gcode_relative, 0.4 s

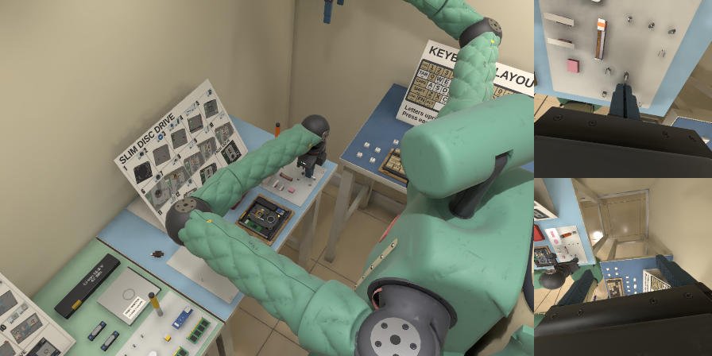R 543 -718 1225, 0 0 -100, 0 -100 0, 110. L 455 -386 824, 0 0 -100, -12 -99 0, 2. Camera 174 535 1978, 27 -57 -78, -90 -44 0

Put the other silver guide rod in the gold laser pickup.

T2 G91 G1 X1.1 Y0.3 Z1.9 A0.0 B0.0 C0.0 S4.4
